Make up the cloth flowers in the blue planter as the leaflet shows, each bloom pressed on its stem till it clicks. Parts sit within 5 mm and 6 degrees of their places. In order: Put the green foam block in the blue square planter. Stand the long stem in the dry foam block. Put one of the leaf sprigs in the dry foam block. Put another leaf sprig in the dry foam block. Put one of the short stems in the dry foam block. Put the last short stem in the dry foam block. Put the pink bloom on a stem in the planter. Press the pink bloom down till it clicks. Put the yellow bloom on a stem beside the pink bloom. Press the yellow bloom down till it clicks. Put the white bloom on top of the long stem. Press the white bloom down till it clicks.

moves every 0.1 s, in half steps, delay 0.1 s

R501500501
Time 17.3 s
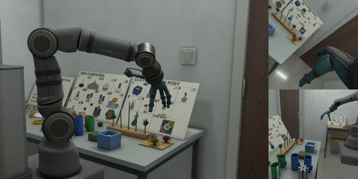C510 R525563520500600500561500579081t513490603i518589604m503589605e435507490

B496497500
B485490500
B474483500
B469480501
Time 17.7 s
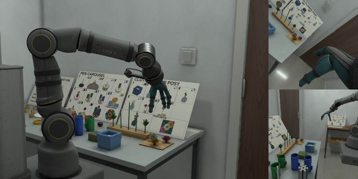C510 R525563515500600500561500579081t513490603i518589604m503589605e434507484

B476484501
hold
hold
hold
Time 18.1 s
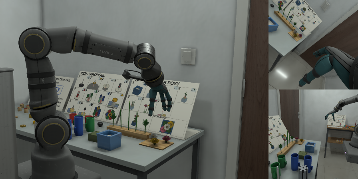C510 R525563507500600500561500579081t513490603i518589604m503589605e434507477

hold
hold
hold
hold
R492496515t500503501i500497501m500496500
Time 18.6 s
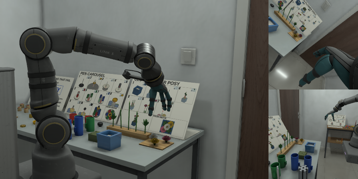C510 R524563507500600500561500579081t513490603i518589604m503589605e434507477

R483494532t500505501i500495501m500495500
R463496561m500495500
R448498588500498500500t500505501i500496501
R433504610t500512502i500492501m500495500
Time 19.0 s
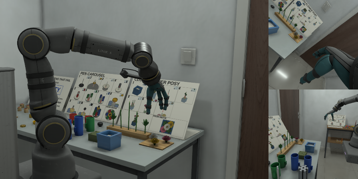C510 R520562514500600500561500579076t513495605i518584606m503584605e430507476

R425508623t499500500i500500499m500499500
R420512629500498500500t500497499i500502499
R419512631m500502500
R417512632i500502500
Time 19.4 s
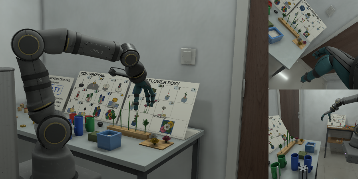C510 R509563533500600499560500580074t512496605i518583605m503583605e426508476

R417514632501498501500
R417514632501496501500
R417514632
R417514632
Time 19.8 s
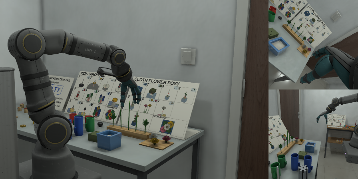C510 R496566553500600499559501581076t513495604i518584605m503584605e426508478

R417514632e525494539
R417514632501496501500
R417514632
R417516632501496501500
